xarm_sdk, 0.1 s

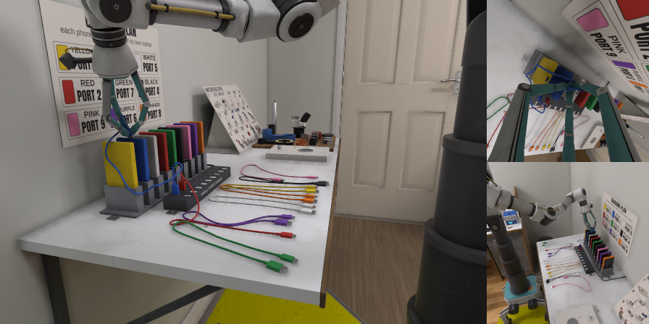R 685 -41 178, 22 -38 -90, 2 -92 40, 0, tips 0 -7 195, 4 5 201, -2 5 200. Base. Camera 214 562 286, 30 -92 -25, -95 -30 -2
arm.set_servo_cartesian([684.7, -41.3, 177.6, 156.1, -11.1, 6.0])
arm.set_gripper_position(0)
arm.move_thumb(0.0, -6.8, 195.1)
arm.move_index(3.6, 5.0, 200.6)
arm.move_middle(-2.2, 5.3, 199.6)
base.move(0.0, 0.0, 0.0)

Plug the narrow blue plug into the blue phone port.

arm.set_servo_cartesian([685.7, -40.9, 176.7, 156.2, -10.9, 5.9])
arm.set_gripper_position(359)
arm.move_thumb(0.0, 25.9, 179.1)
arm.move_index(-45.3, -25.8, 164.7)
arm.move_middle(44.0, -25.6, 164.9)
base.move(-0.1, 0.0, 0.0)
